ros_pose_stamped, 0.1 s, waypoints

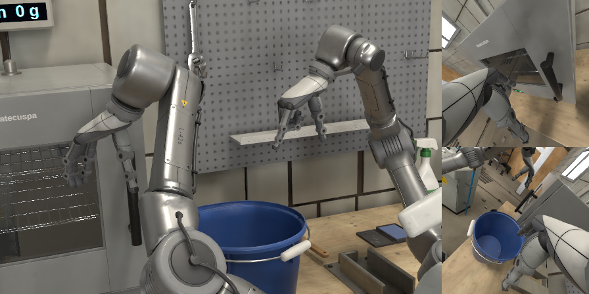R 420 -241 1323, 0 -1 -100, 70 71 0, 73, tips 9 -10 133, 16 110 135, 7 47 80, -11 44 71. L 655 155 1326, 0 0 -100, -100 0 0, 104, tips 9 10 133, 25 -112 135, 6 -113 135, -11 -113 131. Camera 5 988 1651, 43 -87 -25, -90 -44 -4
right_pose: {position: {x: 0.4200, y: -0.2411, z: 1.3228}, orientation: {x: 0.380, y: 0.925, z: -0.001, w: 0.003}}
right_gripper: {position: 0.0730}
right_thumb: {thumb_x: 0.0087, thumb_y: -0.0103, thumb_z: 0.1329}
right_index: {index_x: 0.0159, index_y: 0.1102, index_z: 0.1349}
right_middle: {middle_x: 0.0067, middle_y: 0.0475, middle_z: 0.0799}
right_ring: {ring_x: -0.0108, ring_y: 0.0436, ring_z: 0.0714}
left_pose: {position: {x: 0.6554, y: 0.1552, z: 1.3263}, orientation: {x: 0.707, y: -0.707, z: -0.001, w: 0.000}}
left_gripper: {position: 0.1037}
left_thumb: {thumb_x: 0.0088, thumb_y: 0.0099, thumb_z: 0.1331}
left_index: {index_x: 0.0249, index_y: -0.1125, index_z: 0.1348}
left_middle: {middle_x: 0.0065, middle_y: -0.1125, middle_z: 0.1353}
left_ring: {ring_x: -0.0114, ring_y: -0.1133, ring_z: 0.1313}

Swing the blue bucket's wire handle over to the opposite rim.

right_pose: {position: {x: 0.4258, y: -0.2658, z: 1.3352}, orientation: {x: 0.407, y: 0.913, z: 0.000, w: 0.000}}
right_gripper: {position: 0.0724}
right_thumb: {thumb_x: 0.0086, thumb_y: -0.0099, thumb_z: 0.1330}
right_index: {index_x: 0.0159, index_y: 0.1118, index_z: 0.1346}
right_middle: {middle_x: 0.0067, middle_y: 0.0474, middle_z: 0.0799}
right_ring: {ring_x: -0.0108, ring_y: 0.0437, ring_z: 0.0716}
left_pose: {position: {x: 0.6562, y: 0.1561, z: 1.3257}, orientation: {x: 0.707, y: -0.707, z: 0.000, w: 0.000}}
